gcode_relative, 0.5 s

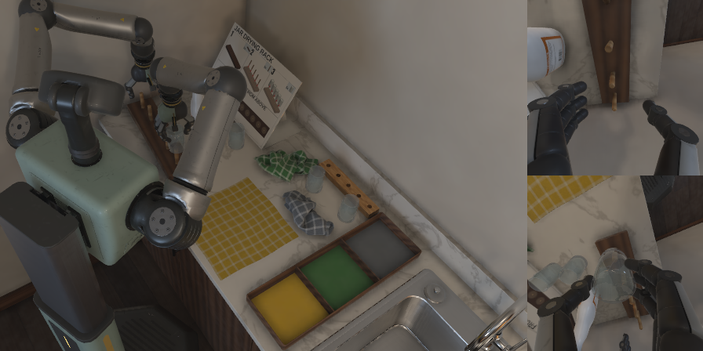R 465 121 1098, 6 6 -100, -77 64 -1, 54, tips 0 -39 145, 23 22 147, 0 33 146, -23 25 146. L 556 332 1093, 9 15 -98, -84 55 0, 83, tips 0 51 145, 23 -49 147, 0 -49 147, -23 -49 147. Base. Camera -400 -730 2320, 56 32 -76, 57 -82 8

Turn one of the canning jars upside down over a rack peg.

T1 G91 G1 X2.6 Y5.7 Z-21.1 A0.6 B1.4 C0.0 S39.2
T2 G91 G1 X0.0 Y0.0 Z0.0 A0.0 B0.0 C0.0 S82.0
